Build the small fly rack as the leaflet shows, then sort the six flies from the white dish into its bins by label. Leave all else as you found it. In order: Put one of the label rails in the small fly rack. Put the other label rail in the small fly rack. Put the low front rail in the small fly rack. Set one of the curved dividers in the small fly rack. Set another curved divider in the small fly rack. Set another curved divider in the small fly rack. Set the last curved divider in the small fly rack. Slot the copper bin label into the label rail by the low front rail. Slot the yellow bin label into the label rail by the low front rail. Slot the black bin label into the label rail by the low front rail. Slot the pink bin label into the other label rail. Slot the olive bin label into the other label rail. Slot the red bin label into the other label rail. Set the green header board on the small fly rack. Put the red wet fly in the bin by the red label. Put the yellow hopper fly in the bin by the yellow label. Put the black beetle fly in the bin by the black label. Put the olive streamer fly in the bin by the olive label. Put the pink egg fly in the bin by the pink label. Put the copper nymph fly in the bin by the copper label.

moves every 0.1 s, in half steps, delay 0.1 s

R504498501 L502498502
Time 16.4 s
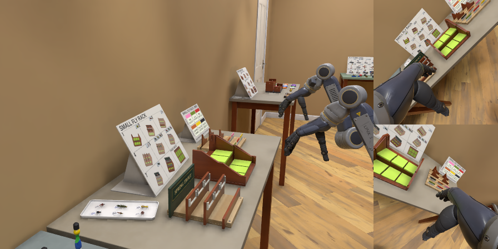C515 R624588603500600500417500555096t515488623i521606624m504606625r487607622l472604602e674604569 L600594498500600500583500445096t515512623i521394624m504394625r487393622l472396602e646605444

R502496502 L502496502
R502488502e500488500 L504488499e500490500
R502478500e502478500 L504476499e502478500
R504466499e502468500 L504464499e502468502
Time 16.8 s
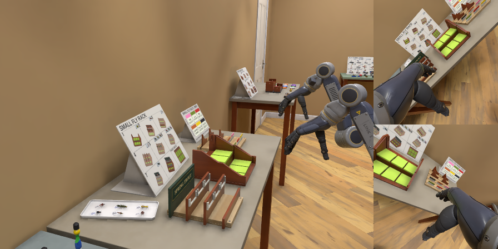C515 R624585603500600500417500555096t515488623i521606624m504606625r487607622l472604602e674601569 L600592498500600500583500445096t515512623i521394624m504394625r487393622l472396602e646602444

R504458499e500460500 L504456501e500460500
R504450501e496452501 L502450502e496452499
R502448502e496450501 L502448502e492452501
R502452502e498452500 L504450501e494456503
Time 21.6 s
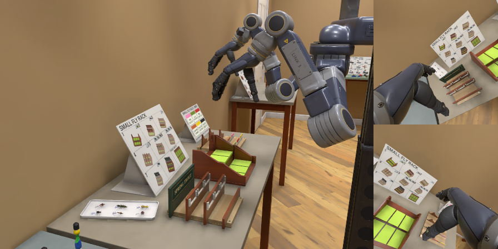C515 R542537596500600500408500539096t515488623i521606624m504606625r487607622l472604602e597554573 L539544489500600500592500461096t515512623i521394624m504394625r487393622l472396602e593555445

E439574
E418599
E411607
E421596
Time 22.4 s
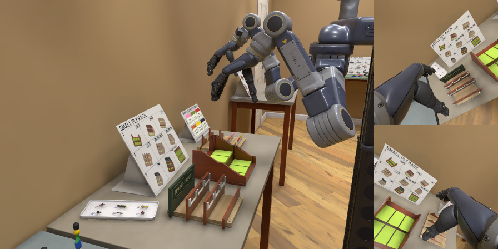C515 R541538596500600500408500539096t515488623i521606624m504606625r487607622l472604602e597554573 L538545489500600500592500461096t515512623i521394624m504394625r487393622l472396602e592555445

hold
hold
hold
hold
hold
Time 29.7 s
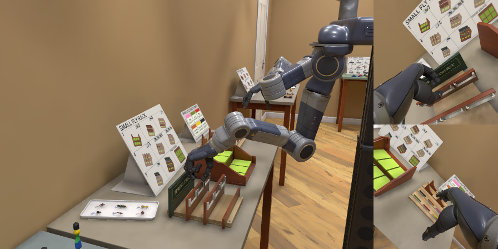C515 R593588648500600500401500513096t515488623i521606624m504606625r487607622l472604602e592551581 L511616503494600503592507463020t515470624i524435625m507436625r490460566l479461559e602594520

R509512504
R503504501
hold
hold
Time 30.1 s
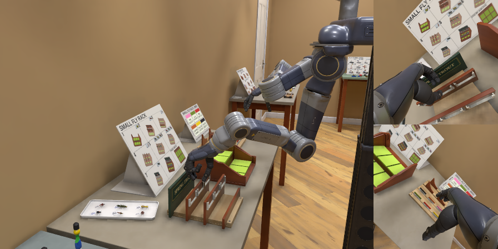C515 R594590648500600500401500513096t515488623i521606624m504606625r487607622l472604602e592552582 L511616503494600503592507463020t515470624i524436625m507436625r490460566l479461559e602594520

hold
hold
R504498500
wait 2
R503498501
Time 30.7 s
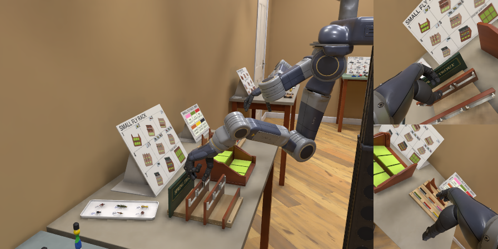C515 R594590648500600500401500513096t515488623i521606624m504606625r487607622l472604602e592552582 L511616503494600503592507463020t515470624i524436625m507436625r490460566l479461559e602594520

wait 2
R504500503
R504498512503500501500
R504492525507504501500e503516514
R508488541511506499500e508528523
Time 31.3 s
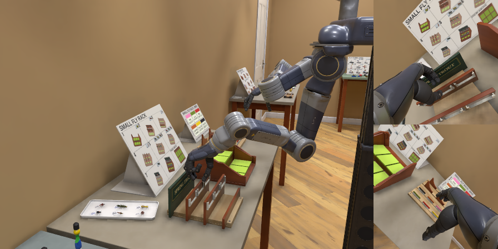C515 R594589650500600502401499513096t515488623i521606624m504606625r487607622l472604602e592553583 L511616503494600503592507463020t515470624i524436625m507436625r490460566l479461559e602594520

R514484556515508499500e511536537
R516480566518510500500e515544546
R519476571520510499500e522554554
R521476575521508496500e531560560
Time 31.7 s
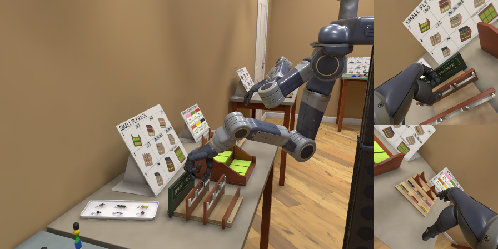C515 R596585664501599513402499520096t515488623i521606624m504606625r487607622l472604602e594561591 L511616503494600503592507463020t515470624i524436625m507436625r490460566l479461559e602594520

R524480571521506493500e543564561 L503498501
R526486563519504493500e556566559
R523490553517504493500e564564557
R511494539512502496500e568558548
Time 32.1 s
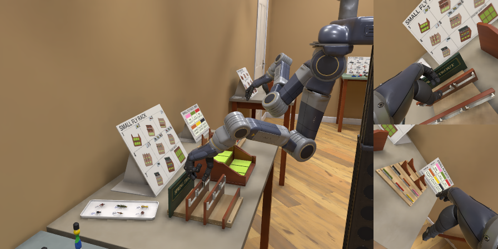C515 R602581681508595529403501524096t515488623i521606624m504606625r487607622l472604602e607578608 L511616503494600503592507463020t515470624i524436625m507436625r490460566l479461559e602594520

R498494522504498500500e567548542
R483494507500496504500e565538534
R474498493497494506500e561534527
R471506479492494506500e559528521
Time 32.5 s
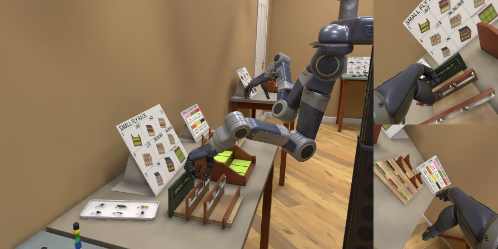C515 R599580683507595530403500522096t515488623i521606624m504606625r487607622l472604602e618585614 L511616503494600503592507463020t515470624i524436625m507436625r490460566l479461559e602594520

R473514469488494506500e555524514
R476518463483492507500e551520512
R480522458479492504500e548516509
R484524456479494502500e542512503
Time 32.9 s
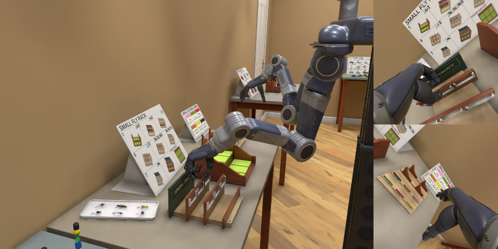C515 R593584676502598520402498517096t515488623i521606624m504606625r487607622l472604602e630590618 L511616503494600503592507463020t515470624i524436625m507436625r490460566l479461559e602594520

R484522456480496501500e536510499
R488518459483496502500e530508500
R491514466485496501500e522506500
R495510473488496502500e513504500
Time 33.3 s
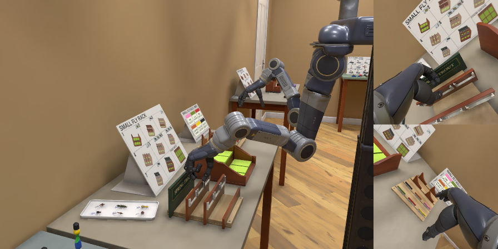C515 R589589665501600504401500514096t515488623i521606624m504606625r487607622l472604602e639593618 L511616503494600503592507463020t515470624i524436625m507436625r490460566l479461559e602594520

R498504483492498502500e509502500
R500502491
hold
hold
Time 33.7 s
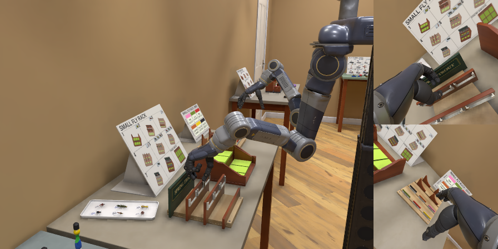C515 R588590663500600501401500513096t515488623i521606624m504606625r487607622l472604602e641593618 L511616503494600503592507463020t515470624i524436625m507436625r490460566l479461559e602594520

hold
L502506499
L501514497
L499526498499500498500
L498532496
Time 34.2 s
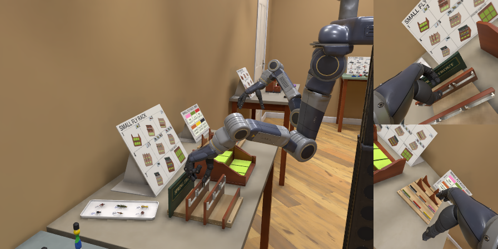C515 R588590663500600501401500513096t515488623i521606624m504606625r487607622l472604602e641593618 L511618503494600503592507463020t515470624i524436625m507436625r490460566l479461559e603594519

L501526497499502498500
L501516497t500496500i500503500m500504500
L502508499t500495500i500504500
L502504499t500495500i500504500m500505500
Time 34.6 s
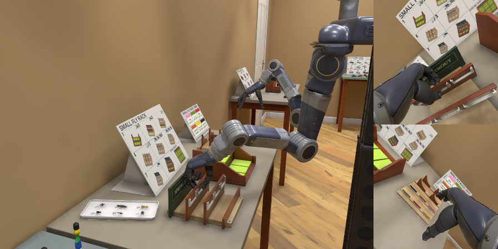C515 R588590663500600501401500513096t515488623i521606624m504606625r487607622l472604602e641593618 L511623502495600502592505462019t515470624i524436625m507436625r490460566l479461559e603594519

Lt500496500i500504500m500505500
Lt500496500i500504500m500505500
Lt500496500i500504500m500505500
Lt500499500i500505500m499500500
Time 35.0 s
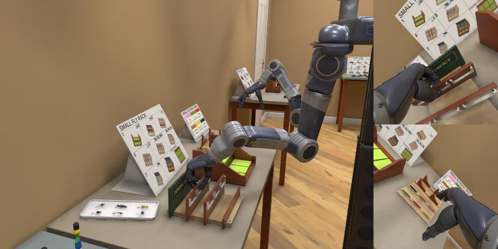C515 R588590663500600501401500513096t515488623i521606624m504606625r487607622l472604602e641593618 L511624502495600502592505462007t515464625i524442625m507443625r490460566l479461559e603595519

Lt500501500i500505500
Lt500496499i500501500m500503499
Lt501487496i499503498m500507498r500500498l500500498
Lt502479492i498506496m500509496r500500497l501500497
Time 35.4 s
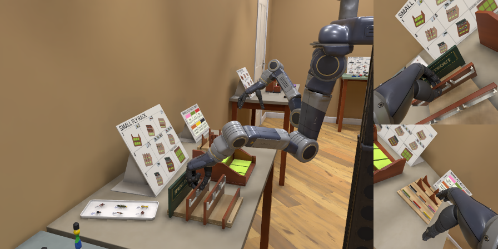C515 R588590663500600501401500513096t515488623i521606624m504606625r487607622l472604602e641593618 L511624502495600502592505462006t515465625i524444626m506444625r490460566l479461559e603595519

L501500497t502478491i498509496m499510495
Lt502480492r500500497l501499497
Lr500500497
Ll500500498
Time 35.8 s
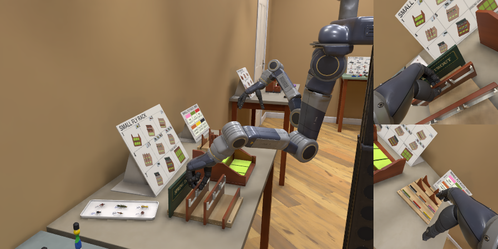C515 R588590663500600501401500513096t515488623i521606624m504606625r487607622l472604602e641593618 L511624502495600502592505462003t515462624i524444625m506444625r490460562l479460556e603595519

Lr500500497l500500498
hold
L502494499r500499497l500499498
L504482498
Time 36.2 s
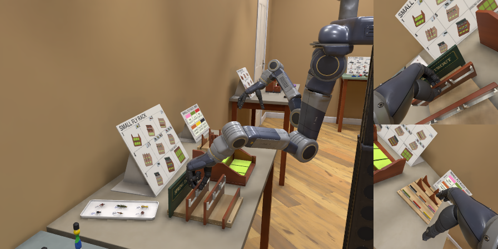C515 R588590663500600501401500513096t515488623i521606624m504606625r487607622l472604602e641593618 L511624502495600502592505462003t515462624i524444625m506444625r490460559l479460553e603595519

L504464498
L504444498r500499499l500499499
L503426501
L503414505
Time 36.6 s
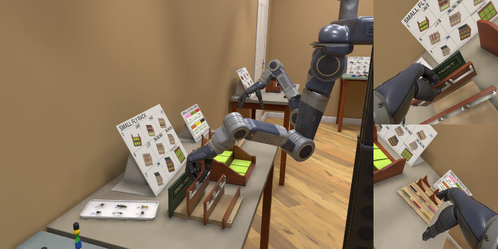C515 R588590663500600501401500513096t515488623i521606624m504606625r487607622l472604602e641593618 L511612502495600502592505462003t515462624i524444625m506444625r490459557l478459552e599593520

L508414523502500504500t502481493r499499499l500500499
L517426550504500507500
L523442574504500507500
L527456585505500509500
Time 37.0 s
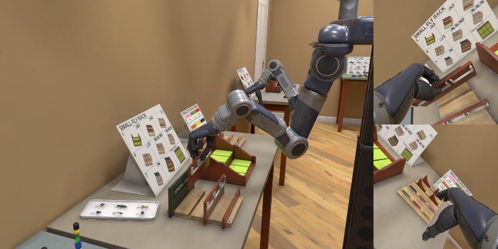C515 R588590663500600501401500513096t515488623i521606624m504606625r487607622l472604602e641593618 L514596512491599504592510462003t515462624i524444625m506444625r490458556l478458551e598593523

L528468592506500511500
L527476594506500511500
L527480594507500510500
L528482593508500511500
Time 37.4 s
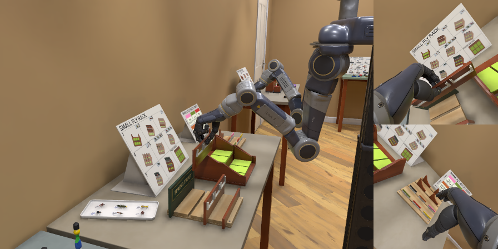C515 R589590663500600501401500513096t515488623i521606624m504606625r487607622l472604602e641593618 L519590533483598508591519463003t515462624i524444625m506444625r490458556l478458551e609595520

L529482595506500512500
L529482598506500511500
L529484598506500511500m499511495r500499500
L528486596506500512500
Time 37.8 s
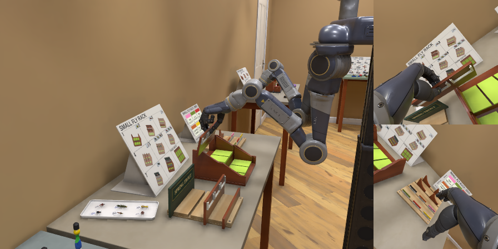C515 R589590663500600501401500513096t515488623i521606624m504606625r487607622l472604602e641593618 L525587555474596512589528464003t515462624i524444625m506445625r490458556l478458551e614596516

L527490594506500512500
L528492596507500510500
L526498588507500510500
L520510573505500509500
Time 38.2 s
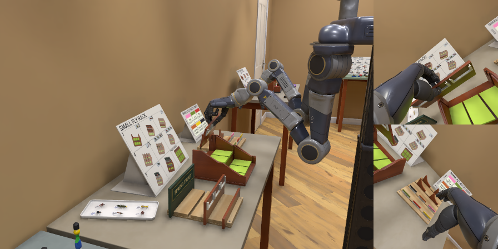C515 R588590663500600501401500513096t515488623i521606624m504606625r487607622l472604602e641593618 L530585577467593516586537466003t515462624i524444625m505445625r490457556l478458551e614596517

L513518547503500505500
L507522519
L503518501
L500508496
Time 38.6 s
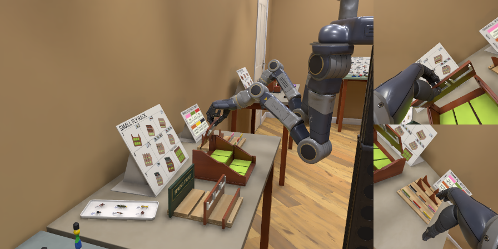C515 R589590663500600501401500513096t515488623i521606624m504606625r487607622l472604602e641593618 L532589583464592517586539466003t515462624i524444625m505445625r490457556l478458551e615596516

hold
hold
hold
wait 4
L501500497501502502500
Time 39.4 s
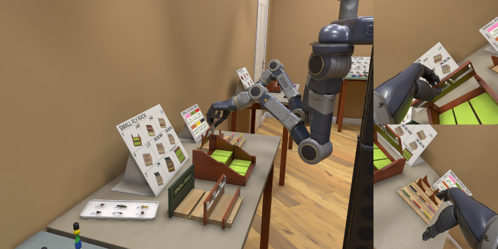C515 R589590663500600501401500513096t515488623i521606624m504606625r487607622l472604602e641593618 L531590583464592517586539466003t515462624i524444625m505445625r490457556l478458551e615596515

L500506496499508503500
L500512496499508503500
L501514497t501481493m500511494
L503514496
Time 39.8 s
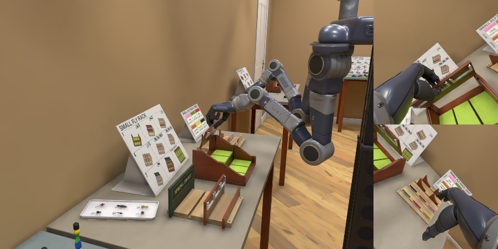C515 R589590663500600501401500513096t515488623i521606624m504606625r487607622l472604602e641593618 L531592583464591518583541463003t515462624i524444625m505445625r490457556l478458551e616596512

L504510498
L504506498
L503504496
hold
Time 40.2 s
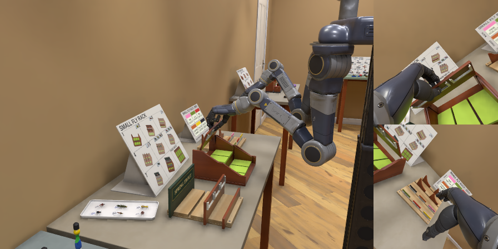C515 R589590663500600501401500513096t515488623i521606624m504606625r487607622l472604602e641593618 L531594583464591518583541462003t515462624i524444625m505445625r490457556l478458551e617596511

L500502496
L500502496498500501500
L502504499495500503500
L503506501494502501500
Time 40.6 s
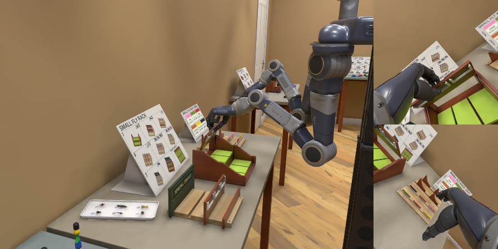C515 R589590663500600501401500513096t515488623i521606624m504606625r487607622l472604602e641593618 L531595582463591517583541462003t515462624i524444625m505445625r490457556l478458551e617596511

L501504502494502497500
L496500502492502489500
L487498505489502479500
L481500507488500472500
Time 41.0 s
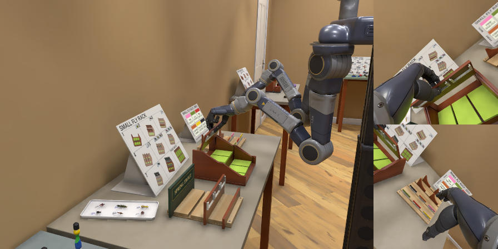C515 R589590663500600501401500513096t515488623i521606624m504606625r487607622l472604602e641593618 L531596583469594512585533458003t515463624i524444625m505445625r490457556l478458551e615596514

L480502508489498474500
L487502505493498481500
L496500500495500491500
hold
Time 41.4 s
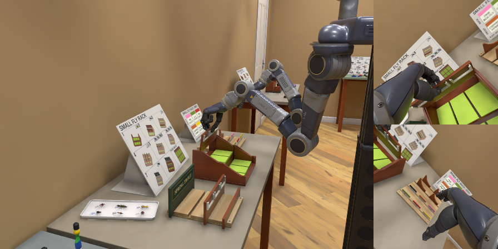C515 R588590663500600501401500513096t515488623i521606624m504606625r487607622l472604602e641593618 L527597585485599505589515457003t515463624i524444625m505445625r490457556l478458551e608593529

hold
hold
L497506499498500492500
L491518500496500484500
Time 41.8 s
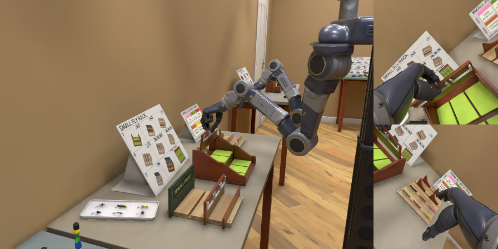C515 R589590663500600501401500513096t515488623i521606624m504606625r487607622l472604602e641593618 L527597585488599504589513457003t515462624i524444625m505445625r490457556l478458551e607592530

L493538499495500487500
L496552497495498491500
L501560497
L500568496t503480492m501509496
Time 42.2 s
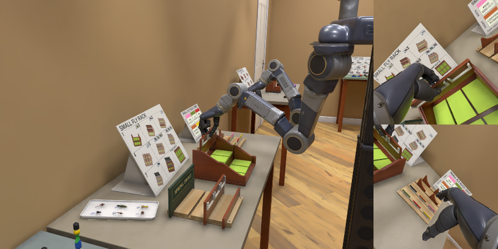C515 R589590663500600501401500513096t515488623i521606624m504606625r487607622l472604602e641593618 L526604585495600502590505457003t515462624i524444625m505445625r490457556l478458551e606592531

L500548496
L502526495t501485494i498507497m500508496
L503508496t500495498i499503499m499503498
Lt499501500i500499500m499500500
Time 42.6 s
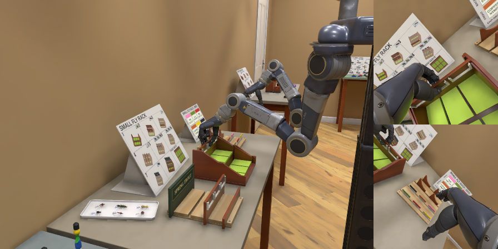C515 R588590663500600501401500513096t515488623i521606624m504606625r487607622l472604602e641594618 L526614585495600501590505457003t516462624i524443625m506444625r490457556l478458551e608593528

Lt499503500i500498500m499498500
Lt499503500i500497500m499497500
Lt500504500i500496500m499496500
Lt500507500i500493500m500493500r500502503l501501504
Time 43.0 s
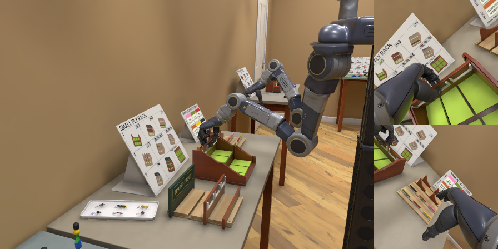C515 R589590663500600501401500513096t515488623i521606624m504606625r487607622l472604602e641594618 L526614585495600501590505457011t515466624i524440625m504441626r490457556l478458551e608593527

Li500495500m501494500r500501503l500501503
Lm502496500r500502507l501502506
L502496499r500500504l500501503
L502486499r500500504l500500503
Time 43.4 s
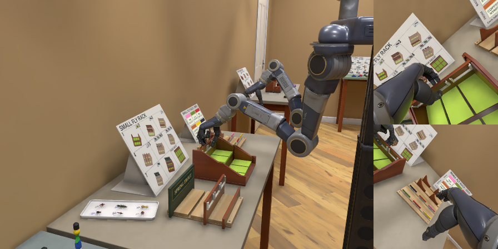C515 R589590663500600501401500513096t515488623i521606624m504606625r487607622l472604602e641593618 L526613585495600501590505457022t515471624i524435625m506435626r490459562l478461556e608593527

L503472496t500499500i500501500m500501500r500500502l500500502
L500458487r500500502l501501502
L499452469l501500502
L500468439r500501501l501500501
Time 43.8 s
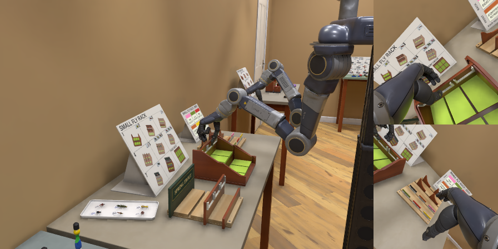C515 R589590663500600501401500513096t515488623i521606624m504606625r487607622l472604602e641593618 L526607583495600501590505457020t515470624i524435625m506436626r490459565l478461558e607593529

L503488410r500501501
L502498395502498499500
L500504396r500500501
L500506401
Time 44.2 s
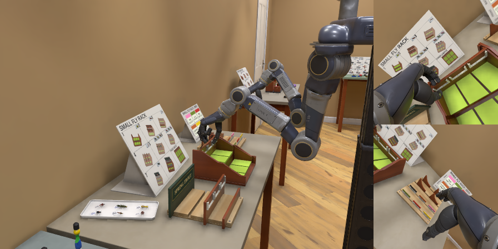C515 R589590663500600501401500513096t515488623i521606624m504606625r487607622l472604602e641593618 L526604561495600502591505458020t515470624i524436625m506436626r490460566l479461559e611595519

L501504402500498500500
L501506402
L498506402500498500500
L496506398500498500500
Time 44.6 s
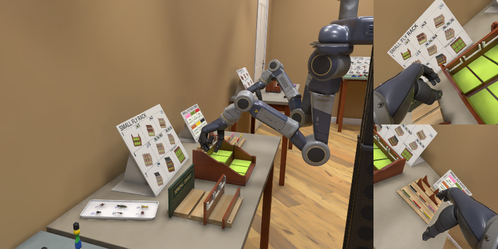C515 R589590663500600501401500513096t515488623i521606624m504606625r487607622l472604602e641593618 L525606540495600502591505459020t515470624i524436625m506436626r490460566l479461559e615596513

L497506395500498500500
L497508395500498500500
L497508395
L498510397502498499500
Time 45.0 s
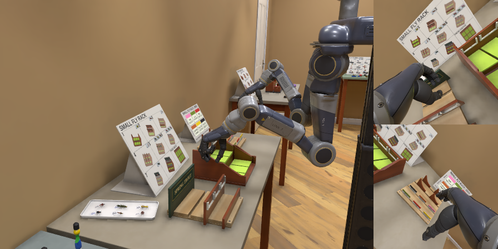C515 R588590663500600501401500513096t515488623i521606624m504606625r487607622l472604602e641593618 L524607519495600502592506460020t515470624i524436625m506436626r490460566l479461559e616596512

L498514402
L499524417500498500500
L500532439
L501532468
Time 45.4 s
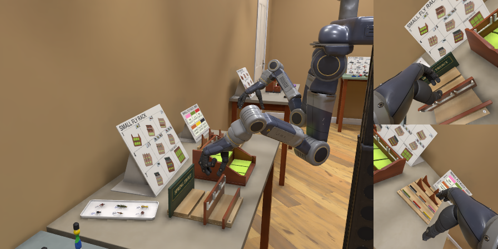C515 R588590663500600501401500513096t515488623i521606624m504606625r487607622l472604602e641593618 L524612500495600503592506462020t515470624i524436625m506436626r490460566l479461559e611596514

L502526490
L504516498
hold
hold
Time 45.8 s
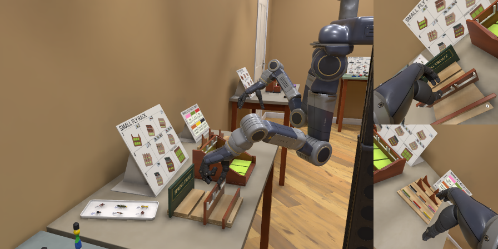C515 R589590663500600501401500513096t515488623i521606624m504606625r487607622l472604602e641593618 L524616497495600503592506462020t515470624i524436625m506436626r490460566l479461559e613596513

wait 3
L501498502
hold
L501500502
hold
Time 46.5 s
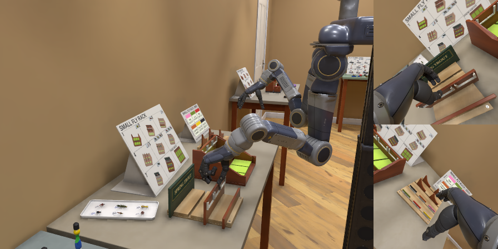C515 R588590663500600501401500513096t515488623i521606624m504606625r487607622l472604602e641593618 L524616498495600503592506462020t515470624i524436625m506436626r490460566l479461559e613596513

hold
hold
L507504496
L509510495498498501500
L507522496
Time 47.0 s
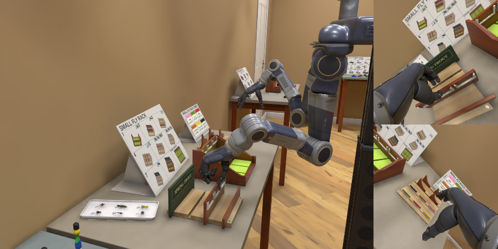C515 R588590663500600501401500513096t515488623i521606624m504606625r487607622l472604602e641593618 L524617498495600503592506462020t515470624i524436625m506436626r490460566l479461559e614596513

L505530497
L505526497
L503518501t500497500i500504500m500505500
L503510501t500496500i500505500m500506500
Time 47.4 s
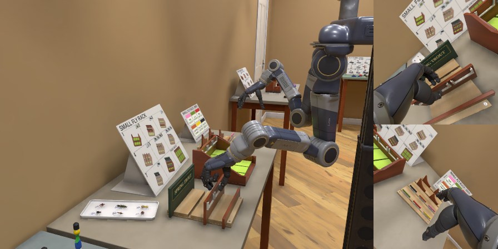C515 R589590663500600501401500513096t515488623i521606624m504606625r487607622l472604602e641593618 L525622497495600502592506462020t515470624i524436625m506436626r490460566l479461559e618596511

L502504499t500496500i500505500m500506500
Lt500496500i500505500m500506499
Lt500496500i500505500m500506500
Lt500496500i500506500m500505500
